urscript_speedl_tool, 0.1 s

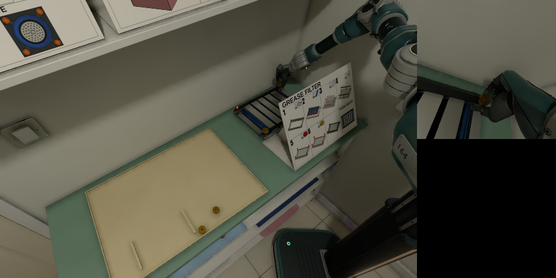R 342 745 1014, 0 100 1, -31 -1 95, 12, tips 12 28 124, 16 65 126, 6 43 70, -10 40 63, -21 39 57. Base. Camera 1649, -5 76 65, 100 7 0

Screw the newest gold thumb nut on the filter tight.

speedl(in_tool([-0.002, -0.004, -0.003, 0.00, 0.00, 0.00]), a=5)
rq_move(208)
set_thumb([-0.022, -0.003, 0.001])
set_index([0.022, 0.004, 0.000])
set_middle([0.000, 0.000, 0.000])
set_ring([0.000, 0.000, 0.000])
set_little([0.000, 0.000, 0.000])
set_base([0.000, 0.000, 0.00])
